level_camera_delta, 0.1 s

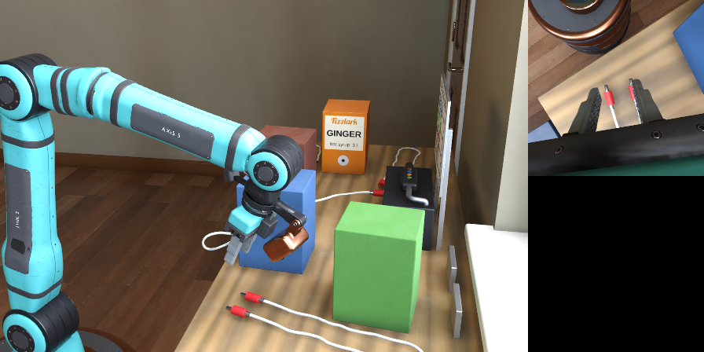R -63 591 1081, -34 91 23, 53 -1 85, 42. Base. Camera 717, -1 37 93, 100 2 0

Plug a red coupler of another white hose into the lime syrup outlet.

R504542468509504517500 B500500500
